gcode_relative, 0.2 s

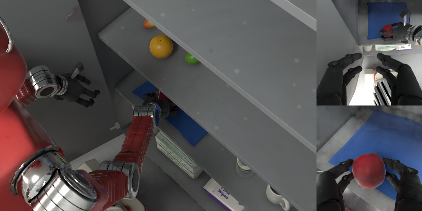R 552 65 453, 56 32 -76, 50 -87 0, 69, tips 18 -44 147, 18 41 146, -18 41 146, -18 -41 146. L 351 194 634, 51 -3 -86, -5 -100 1, 34, tips 18 25 147, 18 -25 146, -18 -25 146, -18 25 146. Camera 30 -637 2071, 27 38 -88, 72 -69 -8

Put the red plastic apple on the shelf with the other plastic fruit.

T1 G91 G1 X0.0 Y0.0 Z0.0 A0.0 B0.0 C0.0 S53.3
T1 M100 (thumb) 0.0 4.8 -0.4
T1 M100 (index) 0.0 -14.4 -2.0
T1 M100 (middle) 0.0 -14.1 -2.0
T1 M100 (ring) 0.0 13.5 -1.9
T2 G91 G1 X0.0 Y0.0 Z0.0 A0.0 B0.0 C0.0 S34.5
